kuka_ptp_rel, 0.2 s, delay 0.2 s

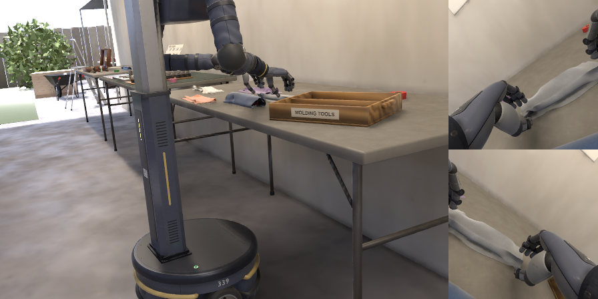R joints -5 24 -48 109 -43 -53 74, 424 -86 855, 40 6 -92, 92 -2 40, 33, tips 15 23 124, 21 71 125, 4 71 125, -12 71 122, -28 73 109. L joints -16 18 -31 110 -38 -39 57, 429 116 854, 40 -6 -91, -92 1 -40, 33, tips 14 -23 124, 21 -71 126, 4 -71 125, -13 -71 121, -28 -73 109. Torso joints 835. Base. Camera -614 -1568 1086, 44 86 -25, 88 -47 -8

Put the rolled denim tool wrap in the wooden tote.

R: PTP_REL {A1 2.14, A2 0.12, A3 1.03, A4 4.03, A5 8.86, A6 -6.59, A7 -5.72}
R: GRIP(44.6)
R: SET_thumb({thumb_x 1.0, thumb_y -2.6, thumb_z 0.0})
R: SET_index({index_x 0.0, index_y 2.7, index_z 0.0})
R: SET_middle({middle_x 0.0, middle_y 3.3, middle_z 0.0})
R: SET_ring({ring_x 0.0, ring_y 1.5, ring_z 0.0})
R: SET_little({little_x 0.0, little_y 2.7, little_z 0.0})
L: PTP_REL {A1 2.86, A2 0.64, A3 -0.39, A4 4.02, A5 7.60, A6 -9.05, A7 -4.76}
L: GRIP(44.4)
L: SET_thumb({thumb_x -0.4, thumb_y 1.9, thumb_z 0.0})
L: SET_index({index_x 0.0, index_y -2.8, index_z 0.0})
L: SET_middle({middle_x 0.0, middle_y -2.7, middle_z 0.0})
L: SET_ring({ring_x 0.0, ring_y -2.7, ring_z 0.0})
L: SET_little({little_x 0.0, little_y -2.7, little_z 0.0})
